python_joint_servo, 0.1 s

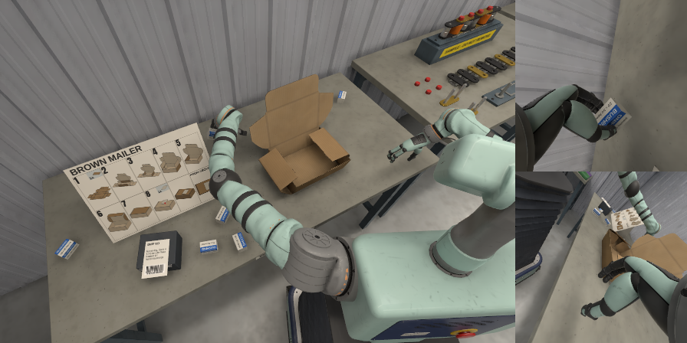R joints 50 59 -34 99 129 -91 -26, 476 -191 127, 0 5 -100, -3 100 5, 55, tips 13 6 105, 18 73 105, 3 74 105. L joints 64 55 -48 51 56 -67 34, 676 503 93, -5 47 -88, -99 -12 0, 27, tips 13 -19 104, 17 -59 105, 3 -59 105. Torso joints 233. Base. Camera -72 340 896, 56 -1 -83, -4 -100 -2
right.servo_j([0.878, 1.024, -0.593, 1.723, 2.252, -1.582, -0.453])
right.gripper.move(0.055)
right.move_thumb(0.013, 0.006, 0.105)
right.move_index(0.018, 0.073, 0.105)
right.move_middle(0.003, 0.074, 0.105)
left.servo_j([1.118, 0.954, -0.834, 0.897, 0.975, -1.161, 0.593])
left.gripper.move(0.027)
left.move_thumb(0.013, -0.019, 0.104)
left.move_index(0.017, -0.059, 0.105)
left.move_middle(0.003, -0.059, 0.105)
torso.move(0.233)
base.move(0.000, 0.000, 0.000)

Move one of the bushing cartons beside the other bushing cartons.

right.servo_j([0.806, 1.090, -0.561, 1.818, 2.253, -1.548, -0.434])
right.move_index(0.017, 0.073, 0.105)
left.servo_j([1.180, 1.024, -0.830, 0.976, 1.076, -1.281, 0.602])
left.gripper.move(0.013)
left.move_thumb(0.015, -0.045, 0.096)
left.move_index(0.017, -0.040, 0.099)
left.move_middle(0.003, -0.048, 0.102)
base.move(0.000, 0.000, -0.001)
